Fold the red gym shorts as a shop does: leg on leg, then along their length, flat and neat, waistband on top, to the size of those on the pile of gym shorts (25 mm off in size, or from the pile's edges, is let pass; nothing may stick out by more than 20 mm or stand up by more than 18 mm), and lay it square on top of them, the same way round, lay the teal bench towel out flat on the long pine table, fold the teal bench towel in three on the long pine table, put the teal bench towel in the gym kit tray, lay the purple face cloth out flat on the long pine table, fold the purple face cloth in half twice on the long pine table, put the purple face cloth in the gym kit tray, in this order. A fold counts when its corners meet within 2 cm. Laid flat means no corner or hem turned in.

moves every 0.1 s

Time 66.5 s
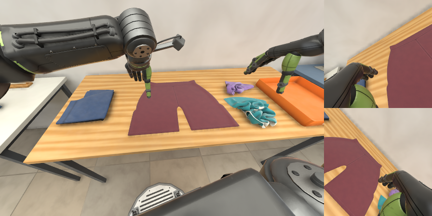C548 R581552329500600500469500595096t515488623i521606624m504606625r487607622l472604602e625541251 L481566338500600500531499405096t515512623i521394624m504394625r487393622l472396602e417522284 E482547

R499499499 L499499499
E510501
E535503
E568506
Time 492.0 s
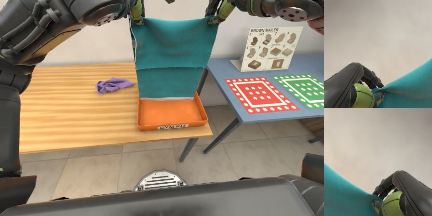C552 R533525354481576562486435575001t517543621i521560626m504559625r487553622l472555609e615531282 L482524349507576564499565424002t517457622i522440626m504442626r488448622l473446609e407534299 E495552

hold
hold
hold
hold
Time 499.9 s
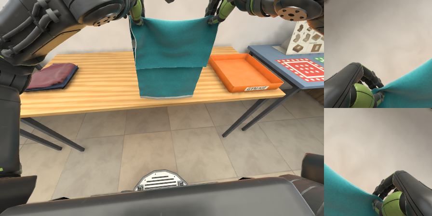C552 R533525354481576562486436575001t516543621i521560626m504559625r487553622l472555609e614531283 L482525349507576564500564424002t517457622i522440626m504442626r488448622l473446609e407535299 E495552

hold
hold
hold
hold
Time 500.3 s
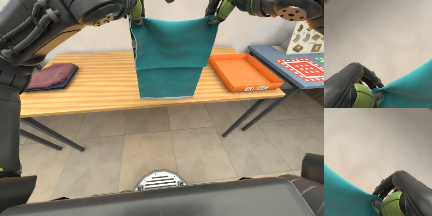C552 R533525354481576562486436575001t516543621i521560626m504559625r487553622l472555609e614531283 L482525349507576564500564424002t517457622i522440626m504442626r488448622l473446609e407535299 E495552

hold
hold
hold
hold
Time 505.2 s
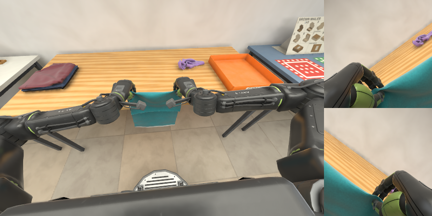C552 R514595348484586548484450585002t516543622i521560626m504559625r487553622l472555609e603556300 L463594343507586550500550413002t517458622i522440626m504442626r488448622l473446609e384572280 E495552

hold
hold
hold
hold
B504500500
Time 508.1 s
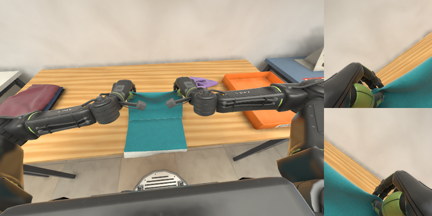C552 R514594348484587547484450585002t516543622i521560626m504559625r487553622l472555609e603555300 L463595343507586550500550413002t517458622i522440626m504442626r488448622l473446609e384572280 E495552

hold
hold
hold
hold
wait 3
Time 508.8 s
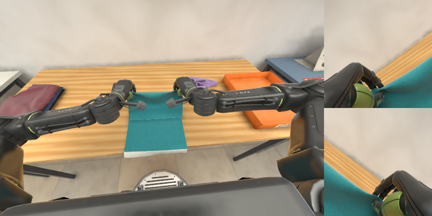C552 R514594348484586547484450585002t516543622i521560626m504559625r487553622l472555609e603555300 L463594343507586550500550413002t517458622i522440626m504442626r488448622l473446609e384572280 E495552

R500503506501500500500 L499502506501500500500
R499507514502500500500 L499506513502500500500
R499510519502500500500 L498510518502500500500
R499510520503500501500 L498510521503500500500
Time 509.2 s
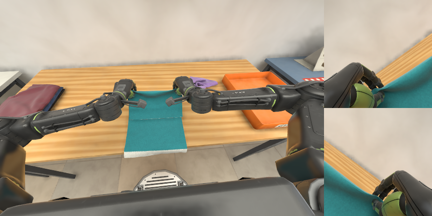C552 R513598355484585550484448584002t516543622i521560626m504559625r487553622l472555609e602557300 L462598350507585552500552415002t517458622i522440626m504442626r488448622l473446609e385574280 E495552

R498511522503500501500 L498511523503500500500
R498512524503500501500e492507505 L498512524504501500500
R499513526504500501500e492507505 L497514526504501500500
R499515526504500500500e492509505 L497515527504500500500
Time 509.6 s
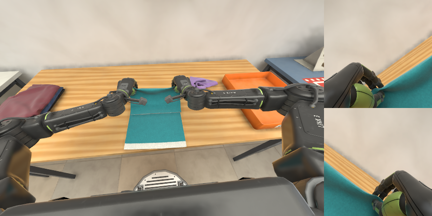C552 R512604366483583553484444581001t516543622i521560626m504559625r487553622l472555609e600561302 L461604361507583556499556417002t517458622i522440626m504442626r488448622l473446609e387577281 E495552

R498516527504501500500e490512506 L497516527504500500500
R498516528504501501500e489513506 L497516527504500500500
R498516528504500501500e488512506 L497517528504500500500
R499516527504500501500e487512506 L497517528504500500500
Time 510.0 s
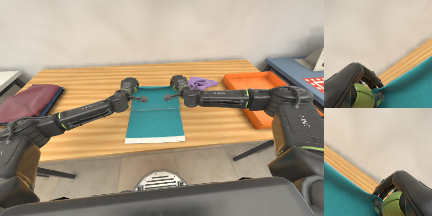C552 R511611378482580558485440579001t516543622i521560626m504559625r487553622l472555609e595566304 L460611374507580560499560420002t517458622i522440626m504442626r488448622l473446609e391581283 E495552

R499516527505500501500e486513506 L497516527504500500500
R498517526504500501500 L497516525504500500500
R498516524504500501500 L497516524504500499500e514509506
R499515523504500501500 L498516523504500500500e516509507
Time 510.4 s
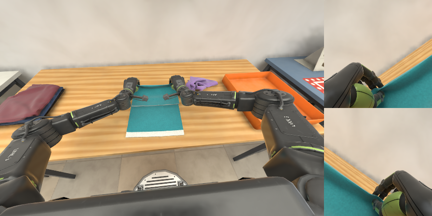C552 R510619389481576562486435575001t516543621i521560626m504559625r487553622l472555609e589571307 L459619385508576564499564423002t517457622i522440626m504442626r488448622l473446609e396585285 E495552

R499514521503500500500 L498515521504500500500e516509507
R499513520503501500500 L497514520
R499510518 L497510518
R499507515 L498507515501500500500
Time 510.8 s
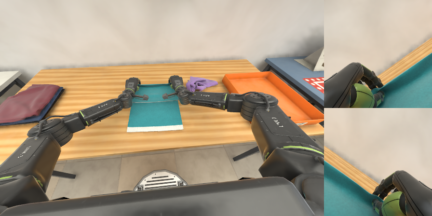C552 R509625398481574564487433573001t516543621i521560626m504559625r487553622l472555609e582576308 L459625394508575566499566425002t517457622i522440626m504442626r488448622l473446609e403588288 E495552

R500504508 L499504508
hold
R501498499
hold
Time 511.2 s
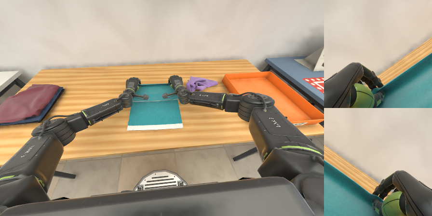C552 R509626400481574564487433573001t516543621i521560626m504559625r487553622l472555609e580578309 L458625395508574566499567425002t517457622i522440626m504442626r488448622l473446609e404589289 E495552

Rt500510497i499487496
R500497500t500506498i499489496m500496498 L499498500t500492497i499511496m500505498r500499500l499499500
R500496501t500505499i499490497 L500496500t499502501i499504498m500501499r500494500l499494500
R500496501t500501500i500492497m500497499r500502500l500502500 L500495501t498509502i499500499m500498499r500492500l500494500
R500496501t499493501i500499498m501502499r500508500l500507500 L499495501t498513502i499497499m500494499r500489500l500490500
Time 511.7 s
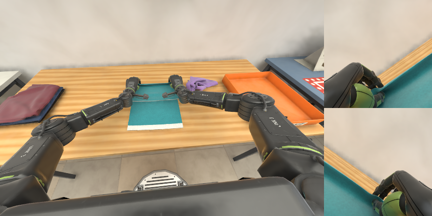C552 R509625400481574564487433573002t516543622i521560626m503559626r487553622l472555609e580577309 L458625396508574566499567425006t516461623i521439626m504441625r488443621l472442609e404589289 E495552

R500496501t499488502i500503499m501504500r500507499l500508500 L499496502t498512502m500493500l500492500
R500496502t499488502i500505500m500505500r500508499l500507500 L500496502t499511501i500495500m500494500r500494500l500492500
R500496502t499488501i500508500m500506500r500509500l500508500 L501497502t500506500i500496500m500496500r500496500l500494500
R500496502i500506500m500505500r500508500l500508500 L500497502t500505499i500495500m500496500r500495500l500494500
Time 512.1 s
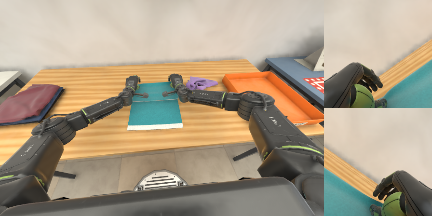C552 R509624401482574564487433573019t515530624i521564625m504564625r487563621l472564609e580577309 L458624397508574566499567426025t515474625i521435625m504434625r488435621l472432609e405588289 E495552

R499497503t500494500i500506500m500506500r500508500l500509500 L500497503i500495500m500496500r500495500l500495500
R499497503t500496500i500504500r500505500 L500496503t500502500m500496500r500496500l500496500
R499497504i500503500m500503500 L500497504
R500497506t500498500i500502500m500502500r500502500l500502500 L499498505t500502500i500498500r500498500l500498500
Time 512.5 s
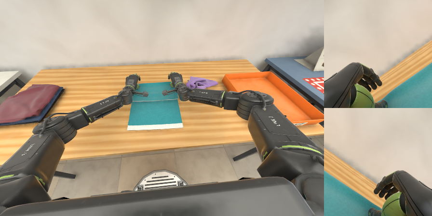C552 R509623403482574564487433573032t515524624i521570625m504570625r487571621l472573609e579576310 L458623399508574567499567426032t515477624i521430625m504430625r487429622l472427609e406587290 E495552

R499498507 L499498507t500501500
R499498507t500498500i500501500m500502500r500502500l500502500e493497503 L499497507t500502500m500499500r500498500
R499497506i500501500m500501500 L500497506i500499500r500499500
R500496504 L500497504
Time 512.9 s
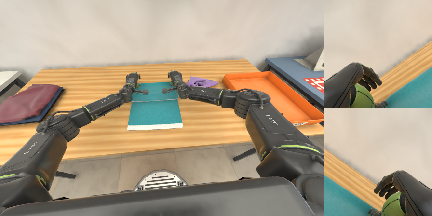C552 R509622407482574564487433573035t515522624i521571625m504572625r487572621l472574609e577575311 L458622402508574566499567426035t515478624i521428625m504429625r487428622l472426609e408587292 E495552

R500495501499500500500 L500495502499500500500
R500492500497500500500 L500492500498500500500
R500488499497500500500 L499488499497500500500
R500485499497500499500 L499485499497500500500
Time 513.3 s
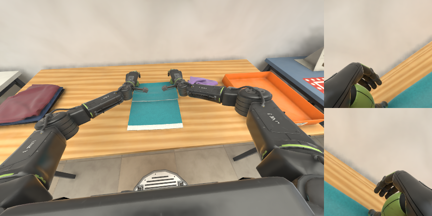C552 R509620407482576562487436575036t515521624i521572625m504572625r487573621l472575609e577573311 L458620403508576564499565424036t515479624i521428625m504428625r487428622l472426609e407584293 E495552

R500483499497500499500 L500482499497500500500e496482506
R500482500497500500500 L501482499497500500500
R500488499 L500487499
hold
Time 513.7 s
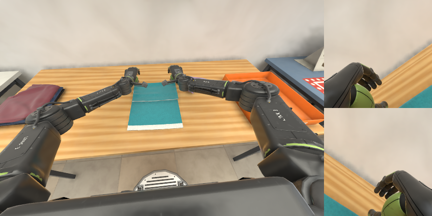C552 R509614407482579559486439578036t515521624i521572625m504572625r487573621l472575609e578567312 L458614403508578562499562421036t515479624i521428625m504428625r487428622l472426609e405578295 E495552

R500498499 L500499499
hold
hold
hold
R501494489498500500500 L500494490498499500500
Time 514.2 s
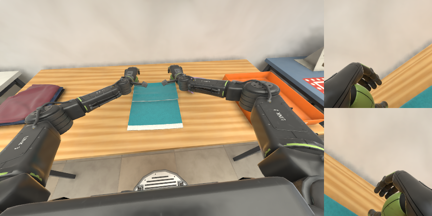C552 R509614407482579559486439578036t515521624i521572625m504572625r487573621l472575609e578567312 L458614402508579561499561421036t515479624i521428625m504428625r487428622l472426609e405578294 E495552

R502490479496501499500t500501500r500499500l500499500e512485498 L500489480496499500500t501499500
R502487473495502499500e514481497 L500486473495499500500i500501500
R502488470494502500500e514483496 L500488470494499500500i501500500r500501500
R502489468493502500500t501505500i500497500m500498500 L500488468493499499500t500495500i500502500m500501500
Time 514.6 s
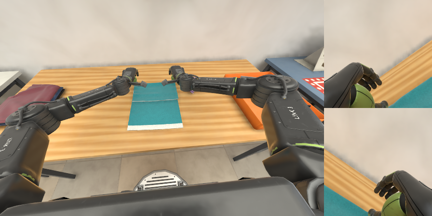C552 R510609395484583553488445583035t515522624i521572625m504572625r487572621l472574609e584561311 L458609391507583555501555417034t515478624i521428625m504428625r487428622l472426609e399574292 E495552

R503490466492502499500t500499500i500501500m500499500 L501490467492499499500t499500500i500499500m501500500l500501500
R503491464492502499500t500504500i500498500m500498500 L501490465492499499500t500496500i500502500m500501500e485487493
R503492462492502499500t500499500i500500501m500499500r500499500l500499500e512486494 L501491463491498499500t499500500i500501500r500501500e486487493
R503494460491503499500i500499500e511487495 L500493461491498500500t500501500i500501500e487489492
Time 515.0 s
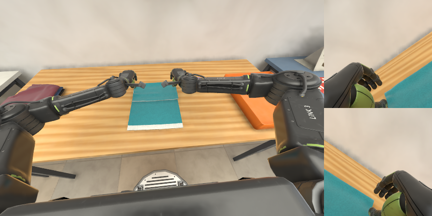C552 R512606379487589544490455589031t515525624i521570626m504570625r487571621l472573609e590555308 L458606375507589545504544411030t515475624i521430625m504429625r487429622l472427609e392569288 E495552

R503494460491503499500e510489494 L500495460491499500500t500501500e489492492
R504496460490503499500e509491494 L500497459491499499500t500501500m500501500e490492492
R504498459490502499500e509492495 L501497459490498499500e495495495
R504499458490502500500e508493494 L500499459490499499500e491494492
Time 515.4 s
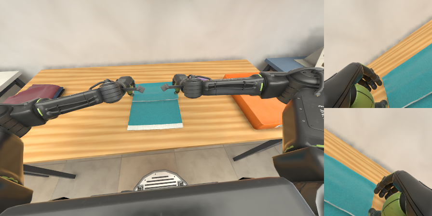C552 R514605362489594532493467594032t515524624i521570625m504570625r487571621l472573609e595551306 L458605358507594533506532406031t515476624i521430625m504430625r487429622l472427609e387566284 E495552

R504502457490501500500e508495494 L500502458490500499500t500499500l500501500e489495490
R505505456490500499500i500499500e508497494 L500505456490500499500t501500500i500501500e490497490
R505508456490500499500e507500495 L500509456490500500500e490499490
R505513458490500499500e505502496 L500513458490501500500
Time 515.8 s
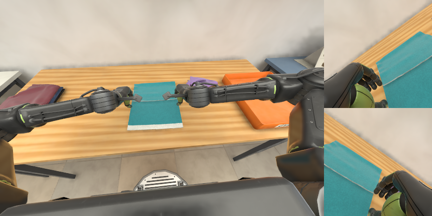C552 R516608343490598518494481598031t515524624i521569625m504570625r487571621l472573609e599550303 L457608339508598519506519402031t515476624i521430625m504430625r487429622l472428609e382565280 E495552

R504515461491500500500r500499500l501499500 L500515461491501499500
R504517466491500500500 L500517467491500499500t499500500
R503518471491500499500 L500517472492500500500r500501500
R502518478493500499500 L501518479493501500500
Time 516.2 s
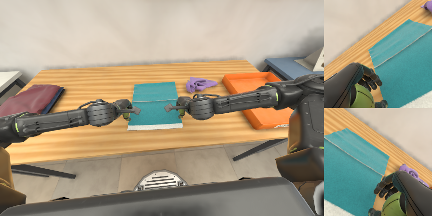C552 R518616329491599506493494600031t515524624i521569625m504570625r487570621l473572609e600553302 L457616325508599507505507400031t515476624i521431625m504430625r487430621l472428609e380568276 E495552

R501519484495500499500 L501519484495501500500
R501521489e499511501 L501521489
R501521492e498511501 L501521492
R500513495e499507501 L500513495
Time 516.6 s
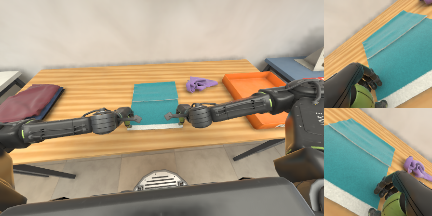C552 R518624325491600502493497600031t515524624i521569625m504570625r487570621l473572609e600557302 L458625321508600504505503400031t515476624i521431625m504430625r488430621l472428609e380572275 E495552

L500503498
hold
hold
R501502499 L500502499
R501505499 L500505499
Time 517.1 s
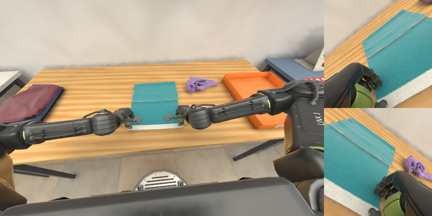C552 R518625325491600503493497600031t515524624i521569625m504570625r487570621l473572609e599558303 L458625321509600504505503400031t515476624i521431625m504430625r488430621l472428609e380572274 E495552

R501507499 L500507499
R500507499 L501507499
R500507500 L501507499
R500506500 L500505499
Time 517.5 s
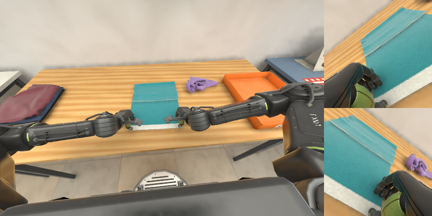C552 R518628325491600503493497600031t515523624i521569625m504569625r487570621l473572609e599560303 L458629321509600504505503400031t514476624i521431625m504430625r488430621l472428609e380574274 E495552

Rt500501500 Lt501500500
R500504499t500503500i500499500r500494500l500494500
Rt501507499i500497499m500498500 L500503500
Rt501508499i500496499
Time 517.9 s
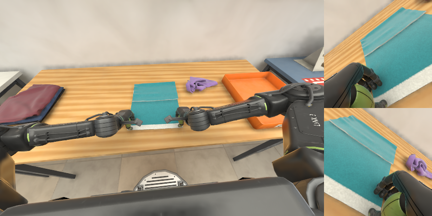C552 R518628325491600503493497600030t515524624i521568625m504569625r487566621l473568609e599561303 L458629321509600504505504400030t514476624i521431625m504430625r488430621l472428609e380574274 E495552

Rt501509498i500496499 Lr500503500l500503500
Rt501511497i500494499m500496499l500499500 Lt501494499i500503499m500501500r500505500l500505500
Rr500499500l500498500 Lt502487497i500507498m500503499
Rt500504500m500497500r500498500 Lt502482496i500509498m500504499
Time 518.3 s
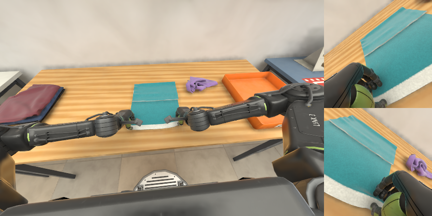C552 R518629326491600503494496600013t516536621i521563624m504566624r487564621l473566609e599561303 L458629321509600504505503400025t515472623i521433624m504431625r488434621l472432609e380574274 E495552

Rt499499501i500499500l500498500 Ll501502500
Rt499496502r500498500l500498500 Lt501493499m500503500r500502500l501502500
Rt499495502i500501501r500498500 Lt500501501i500501501r500503500l500503500
Lt499504502r500503500l500503500
